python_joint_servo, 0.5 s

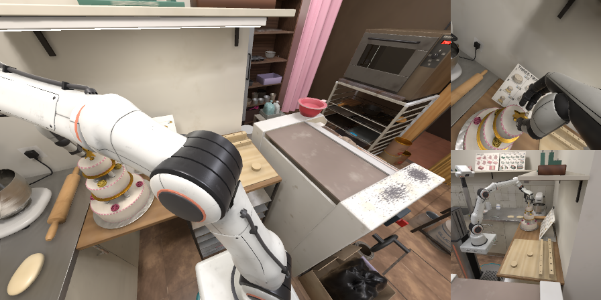R joints -50 18 66 -54 82 29, 561 450 1262, 4 1 -100, 100 2 4, 29, tips 21 41 176, 34 92 178, 9 92 178, -14 57 93, -30 55 84. Torso joints 525. Base. Camera 20 129 1599, 70 -26 -66, -35 -94 0
arm.servo_j([-0.871, 0.316, 1.157, -0.943, 1.439, 0.509])
arm.gripper.move(0.029)
arm.move_thumb(0.021, 0.041, 0.176)
arm.move_index(0.034, 0.092, 0.178)
arm.move_middle(0.009, 0.092, 0.178)
arm.move_ring(-0.014, 0.057, 0.093)
arm.move_little(-0.030, 0.055, 0.084)
torso.move(0.525)
base.move(0.000, 0.000, 0.000)

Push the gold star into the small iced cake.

arm.servo_j([-0.859, 0.190, 1.165, -0.966, 1.561, 0.390])
arm.move_index(0.034, 0.091, 0.178)
arm.move_middle(0.009, 0.091, 0.178)
arm.move_ring(-0.014, 0.057, 0.094)
